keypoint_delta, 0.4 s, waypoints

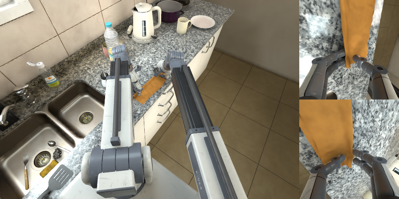R 58 709 686, -25 86 44, -68 -48 56, 17, tips 0 -18 146, 12 17 146, -12 16 147. L -71 709 539, 25 94 -23, 71 -35 -62, 15, tips 0 17 145, 12 -16 147, -12 -15 146. Camera 1634, 0 82 57, 100 0 0

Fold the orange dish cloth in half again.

R506483491507505494492495506t500493500i500507500m500507500 L496484504510495493490504509t500509500i500491500m500491500
